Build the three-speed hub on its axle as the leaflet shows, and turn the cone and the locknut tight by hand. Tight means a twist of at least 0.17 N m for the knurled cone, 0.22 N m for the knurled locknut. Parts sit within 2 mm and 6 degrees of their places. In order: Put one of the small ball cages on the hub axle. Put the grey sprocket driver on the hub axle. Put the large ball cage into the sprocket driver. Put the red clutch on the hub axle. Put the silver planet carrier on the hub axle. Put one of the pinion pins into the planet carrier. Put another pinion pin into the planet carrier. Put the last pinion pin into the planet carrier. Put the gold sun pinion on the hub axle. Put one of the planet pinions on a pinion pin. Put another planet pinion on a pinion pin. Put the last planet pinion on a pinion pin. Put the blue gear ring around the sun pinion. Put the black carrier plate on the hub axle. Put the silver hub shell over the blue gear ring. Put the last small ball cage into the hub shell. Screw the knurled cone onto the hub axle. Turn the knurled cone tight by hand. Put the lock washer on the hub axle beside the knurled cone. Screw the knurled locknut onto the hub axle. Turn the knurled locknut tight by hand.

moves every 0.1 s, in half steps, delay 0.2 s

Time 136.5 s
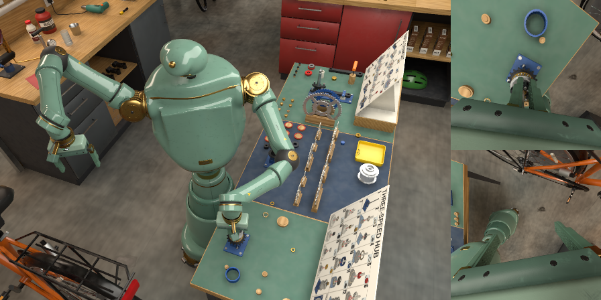C547 R362722442500600500401500487110e344657512 L489800413500600500401500513012e542750462

hold
L500502502500500500514
L500502502500500500511
L500500500
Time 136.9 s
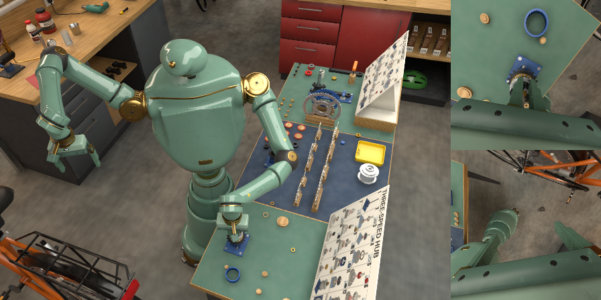C547 R362722442500600500401500487110e344657512 L489800413500600500401500513024e542750462

hold
L500494500
L500474500
L498456498
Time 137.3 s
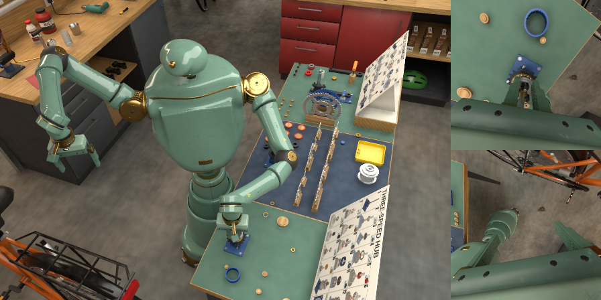C547 R362722442500600500401500487110e344657512 L489800413500600500401500513023e542750462

L497460486498500500500
L499476470494500499540
L496508455490500501540
L493536443488500503540
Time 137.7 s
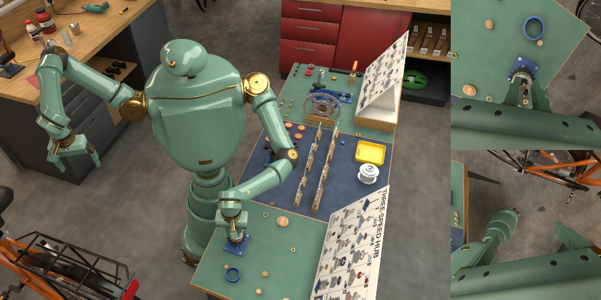C547 R362722442500600500401500487110e344657512 L488793410500600498401500513028e541746460

L494558431486500503513
L492570425482500500500
L492570429482500500500
L493562439484500503500
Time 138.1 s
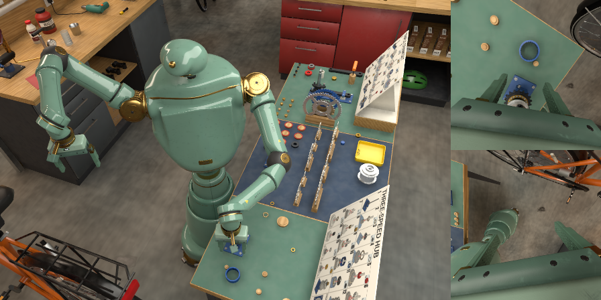C547 R362722442500600500401500487110e344657512 L487804395498599488401500513072e531750459

L496548457488500501500
L498534476492500499500
L501516490494500499500
L500504498
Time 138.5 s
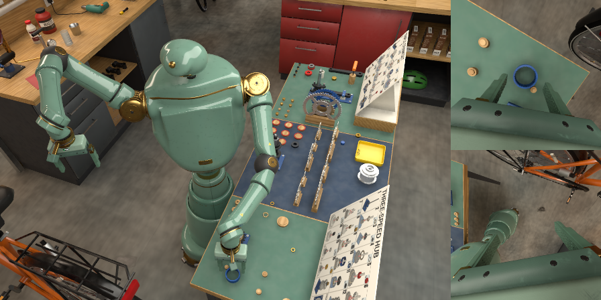C547 R362722442500600500401500487110e344657512 L485815385498598481401500513072e521751458

hold
L500500500
L500502500
L500512500
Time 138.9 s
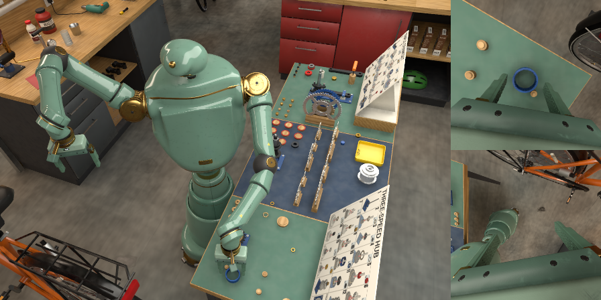C547 R362722442500600500401500487110e344657512 L485816385498598480401500513072e521751459

L502522502
L502524502
L500522500
L502512500
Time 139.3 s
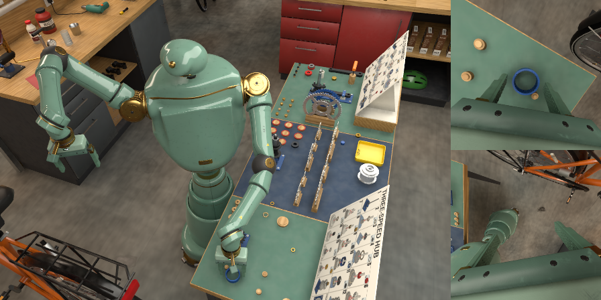C547 R362722442500600500401500487110e344657512 L486820385498598480401500513072e520752459

hold
hold
L500500502
L500500502500500500476
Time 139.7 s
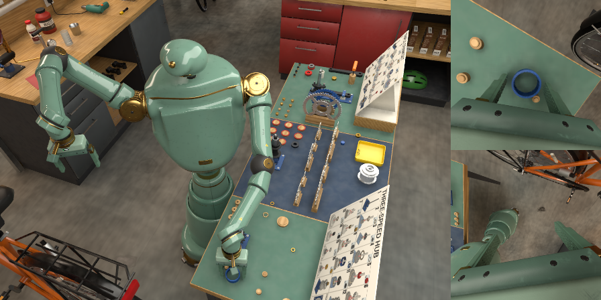C547 R362722442500600500401500487110e344657512 L486822385498598480401500513072e519752459

hold
L500498500
hold
L500496500
L500480500500500500492
L500466500
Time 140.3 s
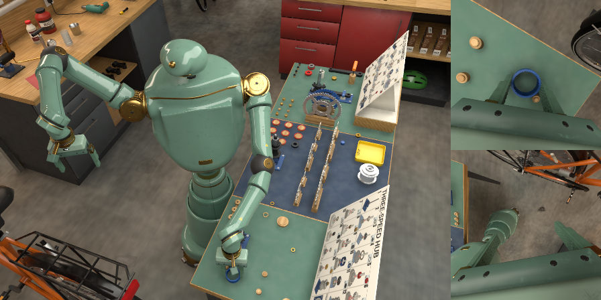C547 R362722442500600500401500487110e344657512 L486822385498598480401500513054e519752459

L500464502
L502472502
L500484500
hold
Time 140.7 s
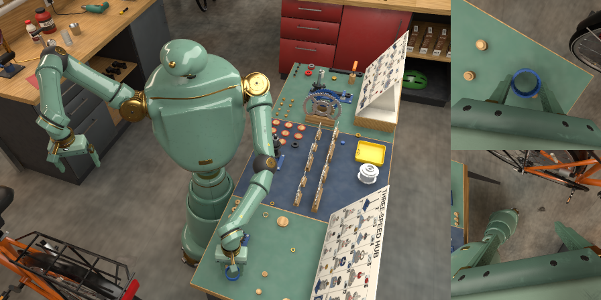C547 R362722442500600500401500487110e344657512 L486815385498598480401500513054e522751459

hold
L500498502
hold
hold
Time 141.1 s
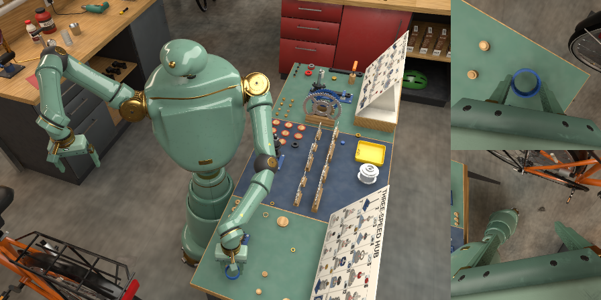C547 R362722442500600500401500487110e344657512 L486814385498598480401500513054e522751459

L501478510500496500500
L504456522500490502500
L507436537500484502500
L508420547500480500500
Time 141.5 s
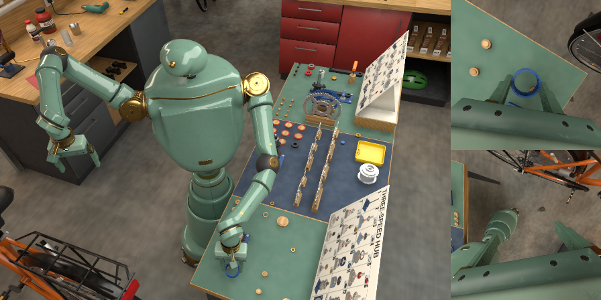C547 R362722442500600500401500487110e344657512 L486809387498598479400500509054e527751459

L507410553502476498500
L507408557502474500500e545468496
L507412557502474500500
L509422557504474500500
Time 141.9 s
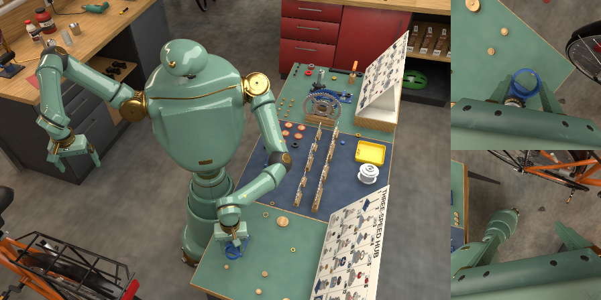C547 R362722442500600500401500487110e344657512 L487790398501598478400499492054e538748460

L509446563504472498500
L508470567502472498500
L509500559502474500500
L508524547502480500500
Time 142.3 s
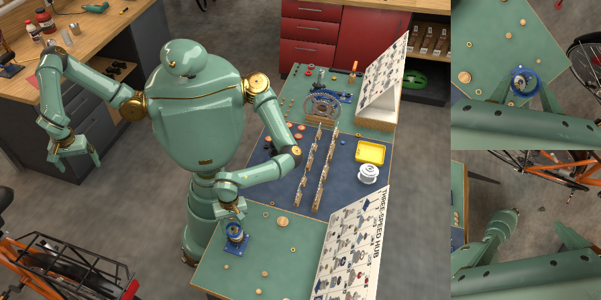C547 R362722442500600500401500487110e344657512 L489778412506598479404500472054e547740460

L504550528502488500500
L501566510
L500562502
L500546502
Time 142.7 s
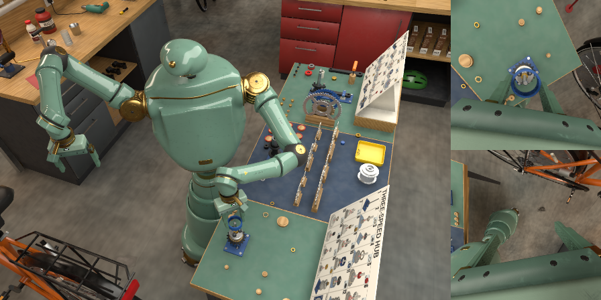C547 R362722442500600500401500487110e344657512 L490788418508598481407500462054e549745463

L500522502
L500506502
hold
L500498500
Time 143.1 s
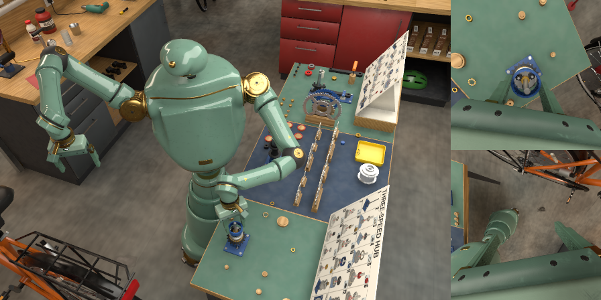C547 R362722442500600500401500487110e344657512 L490795419508598481407500462054e549749465

hold
L500502500
L500506502
L500510502
L500514500
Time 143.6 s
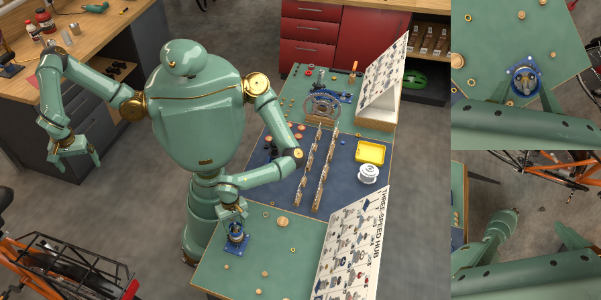C547 R362722442500600500401500487110e344657512 L490796419507598481407500462054e548750465

hold
L500502502
hold
hold
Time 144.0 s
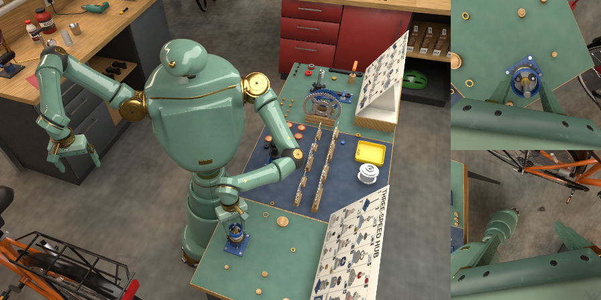C547 R362722442500600500401500487110e344657512 L490798419507598481407500462054e548751466

L500504500
L500510500
L500514500
L500512500
L500506502
